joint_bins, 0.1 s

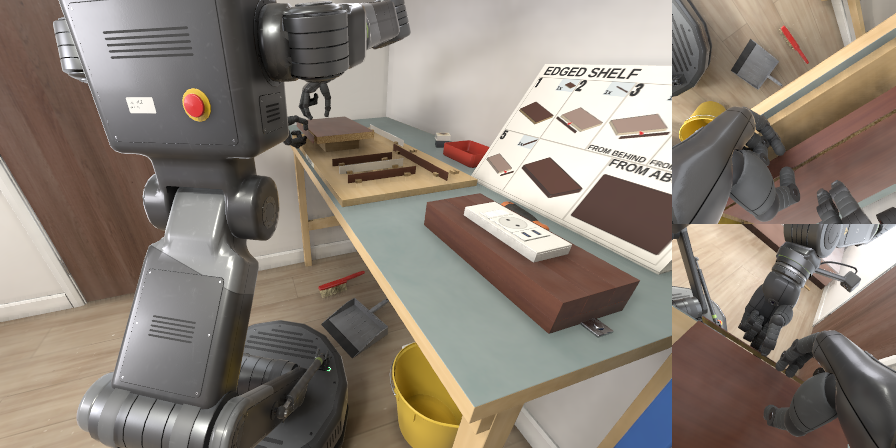R joints 102 19 -109 59 -40 81 94, 521 -77 974, -2 -8 -100, -49 87 -6, 43, tips 15 18 125, 24 75 125, 7 76 125, -10 40 66, -21 39 60. L joints 79 30 -95 115 44 -53 -137, 471 -54 919, 60 -78 -20, 7 -19 98, 8, tips 18 -30 107, 18 -61 108, 6 -45 63, -10 -43 56, -22 -42 51. Torso joints 287. Base. Camera -518 -374 1147, 85 20 -49, 21 -98 -3

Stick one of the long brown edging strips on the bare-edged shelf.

134 124 123 140 118 118 139 114 128 128 128 128 128 128 128 128 128 128 128 128 128 128 128 128 127 128 127 128 128 128 0 128 128 128 128 128 128 128 128 128 128 128 128 128 128 128 128 128 128 128
